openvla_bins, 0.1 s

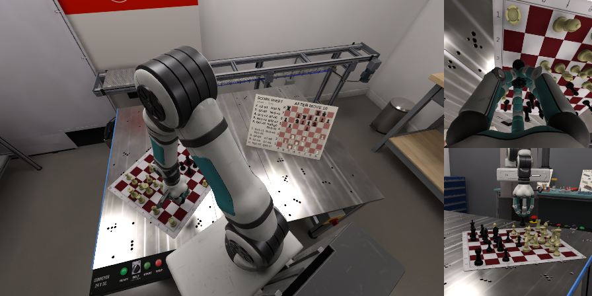R -189 212 855, 0 61 79, -21 -77 60, 11, tips 0 -11 147, 12 -4 147, 9 12 147, -9 11 147, -11 -3 147. Base. Camera 902, 0 -62 -78

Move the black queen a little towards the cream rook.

125 133 133 128 128 128 0 128 128 128 128 128 128 128 128 128 128 128 128 128 128 128 128 128 128
